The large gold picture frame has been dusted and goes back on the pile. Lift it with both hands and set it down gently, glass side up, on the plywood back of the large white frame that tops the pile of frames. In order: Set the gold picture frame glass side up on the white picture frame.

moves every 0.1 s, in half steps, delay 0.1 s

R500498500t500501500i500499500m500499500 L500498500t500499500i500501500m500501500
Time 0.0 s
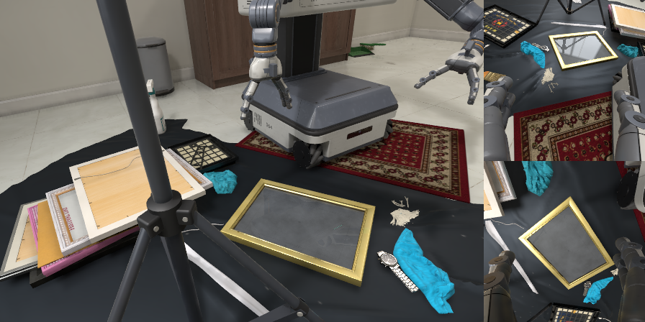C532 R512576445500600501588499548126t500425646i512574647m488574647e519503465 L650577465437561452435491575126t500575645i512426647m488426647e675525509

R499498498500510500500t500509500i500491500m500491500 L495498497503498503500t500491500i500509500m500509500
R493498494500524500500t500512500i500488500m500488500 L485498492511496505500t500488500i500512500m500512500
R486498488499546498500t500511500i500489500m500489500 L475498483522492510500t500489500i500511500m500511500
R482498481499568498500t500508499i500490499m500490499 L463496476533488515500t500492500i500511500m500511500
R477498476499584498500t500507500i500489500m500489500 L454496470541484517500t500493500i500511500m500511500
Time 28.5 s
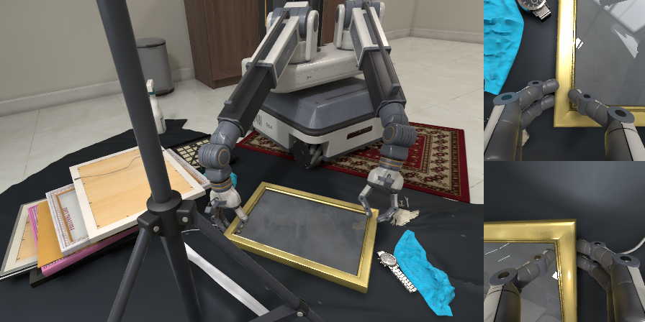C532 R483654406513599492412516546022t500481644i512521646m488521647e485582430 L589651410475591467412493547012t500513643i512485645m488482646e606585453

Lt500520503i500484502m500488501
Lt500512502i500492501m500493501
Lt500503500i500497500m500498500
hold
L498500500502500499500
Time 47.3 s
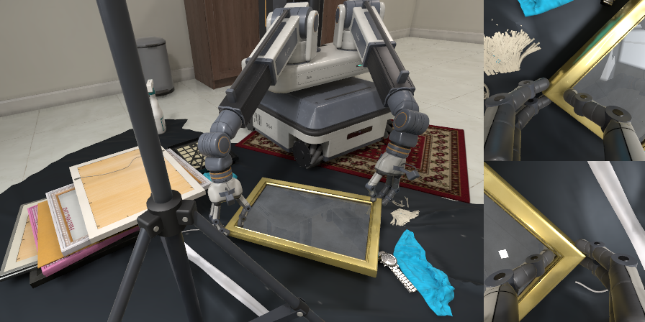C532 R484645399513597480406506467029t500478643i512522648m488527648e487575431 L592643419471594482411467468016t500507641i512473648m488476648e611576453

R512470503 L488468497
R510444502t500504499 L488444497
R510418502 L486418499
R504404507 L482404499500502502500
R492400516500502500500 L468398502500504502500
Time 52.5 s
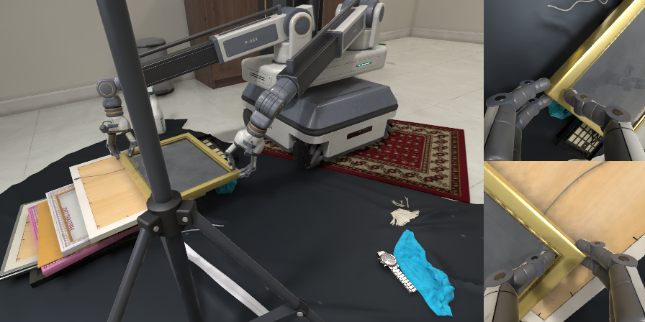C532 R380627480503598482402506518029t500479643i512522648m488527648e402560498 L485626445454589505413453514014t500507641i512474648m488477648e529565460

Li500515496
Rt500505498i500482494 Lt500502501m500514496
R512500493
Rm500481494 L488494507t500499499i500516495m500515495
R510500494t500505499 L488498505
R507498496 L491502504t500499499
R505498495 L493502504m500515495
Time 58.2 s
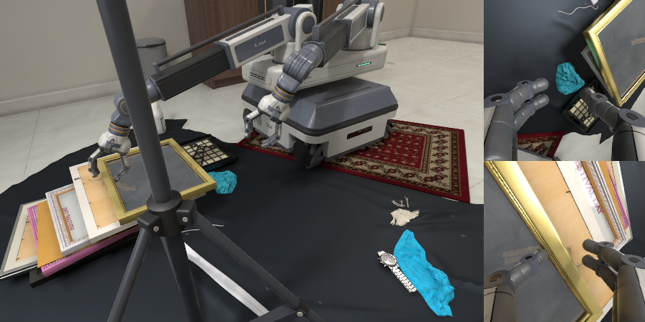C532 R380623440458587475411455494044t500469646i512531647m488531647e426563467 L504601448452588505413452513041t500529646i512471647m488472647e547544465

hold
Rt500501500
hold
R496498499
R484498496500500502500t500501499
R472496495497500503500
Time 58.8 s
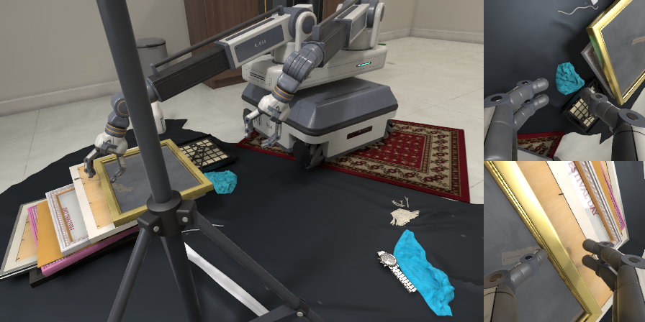C532 R378623439457587475411455494046t500468646i512531647m488531647e425563466 L504601448452588505413452513041t500529646i512471647m488472647e547544465

R467496494497500505500t500501499
R468496494497500505500
R478496497
Rt500505500
hold
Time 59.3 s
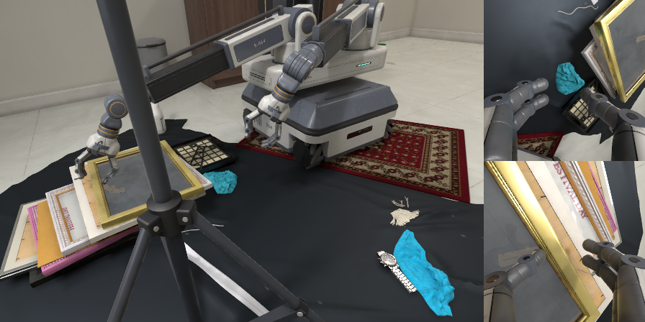C532 R372623438455585473412452495047t500467645i512531647m488531647e420563466 L504601448452588505413452513041t500529646i512471647m488472647e547544465

hold
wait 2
R505486503
R512472509
R521448514
R529428516t500499500
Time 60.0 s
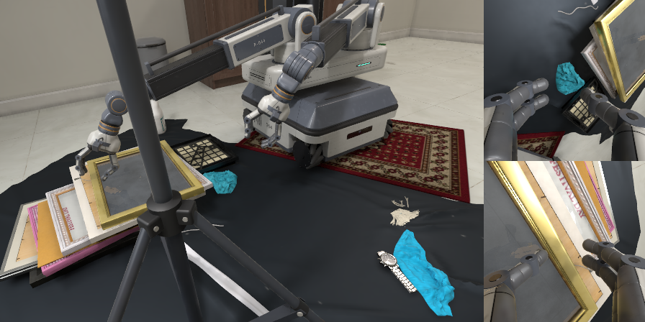C532 R374618439455585473412452495044t500470645i512531647m488531647e423559467 L504601448452588505413452513041t500529646i512471647m488472647e547544465

R536414519t500498500
R543410525
R547418528
R545432526
R527460515
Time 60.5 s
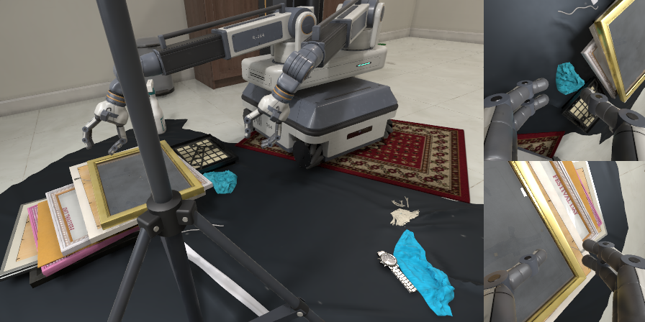C532 R385597445455585473413452495046t500468645i512531647m488531647e434541474 L504601448452588505413452513041t500529646i512471647m488472647e547544465

hold
R500498500
hold
hold
hold
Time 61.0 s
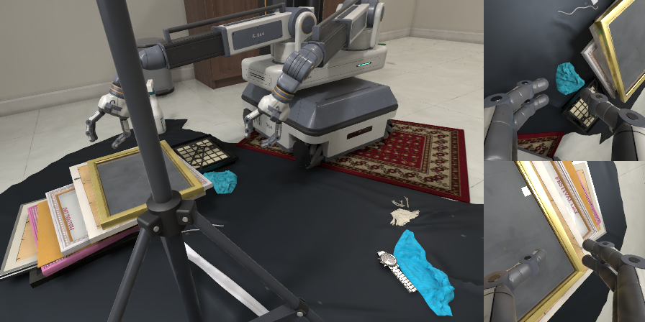C532 R386595446455585473412452495046t500468645i512531647m488531647e436540475 L504601448452588505413452513041t500529646i512471647m488472647e547544465

hold
hold
hold
hold
hold
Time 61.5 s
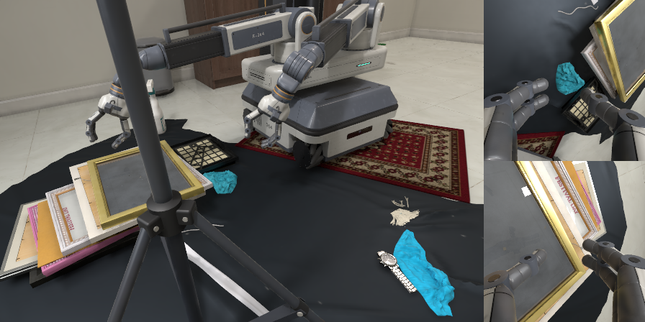C532 R386595446455585473412452495046t500468645i512531647m488531647e436540475 L504601448452588505413452513041t500529646i512471647m488472647e547544465

done
